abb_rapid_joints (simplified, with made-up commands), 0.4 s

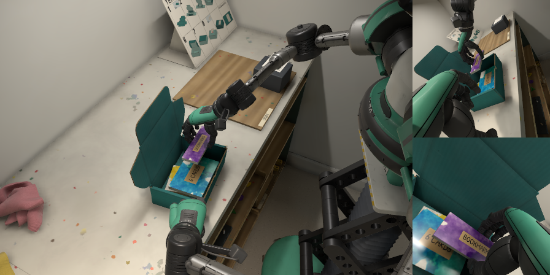R joints 57 37 -74 106 26 -83 78, 500 -97 113, -1 0 -100, 98 -21 -1, 45, tips 15 17 124, 21 78 125, 4 78 125, -12 77 121, -28 74 109. L joints 69 66 -85 90 140 -57 -88, 455 212 151, 4 -32 -95, -7 95 -32, 45, tips 15 -6 122, 15 -88 122, 6 -44 74, -10 -40 66, -22 -39 60. Torso joints 332. Base. Camera 373 690 906, 10 -71 -70, -99 -16 2
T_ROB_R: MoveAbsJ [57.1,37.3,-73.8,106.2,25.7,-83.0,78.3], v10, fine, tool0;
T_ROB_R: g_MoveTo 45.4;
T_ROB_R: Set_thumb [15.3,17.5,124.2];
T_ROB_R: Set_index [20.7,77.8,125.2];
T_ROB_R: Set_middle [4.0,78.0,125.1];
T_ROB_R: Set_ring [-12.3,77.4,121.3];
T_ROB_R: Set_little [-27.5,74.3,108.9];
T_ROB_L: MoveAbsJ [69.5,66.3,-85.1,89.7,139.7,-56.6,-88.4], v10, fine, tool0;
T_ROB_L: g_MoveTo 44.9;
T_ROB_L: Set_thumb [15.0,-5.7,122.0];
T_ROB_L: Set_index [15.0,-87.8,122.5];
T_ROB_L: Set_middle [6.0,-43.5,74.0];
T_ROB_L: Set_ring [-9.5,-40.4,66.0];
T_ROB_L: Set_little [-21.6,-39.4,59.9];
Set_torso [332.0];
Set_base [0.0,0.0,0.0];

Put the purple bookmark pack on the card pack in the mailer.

T_ROB_R: MoveAbsJ [58.4,28.5,-75.6,101.0,23.6,-84.8,79.5], v150, fine, tool0;
T_ROB_R: g_MoveTo 30.7;
T_ROB_R: Set_thumb [15.5,28.3,123.2];
T_ROB_R: Set_index [20.6,71.2,124.4];
T_ROB_R: Set_middle [4.1,74.8,124.9];
T_ROB_R: Set_ring [-12.2,76.5,121.8];
T_ROB_R: Set_little [-27.5,74.9,108.9];
T_ROB_L: MoveAbsJ [69.6,66.4,-85.1,90.0,139.6,-56.5,-88.2], v10, fine, tool0;
T_ROB_L: g_MoveTo 45.1;
T_ROB_L: Set_thumb [14.6,-5.3,121.4];
T_ROB_L: Set_index [14.9,-87.7,122.7];
T_ROB_L: Set_middle [6.0,-43.5,74.1];
T_ROB_L: Set_ring [-9.5,-40.5,66.1];
T_ROB_L: Set_little [-21.5,-39.4,60.0];
Set_base [0.1,0.1,0.0];
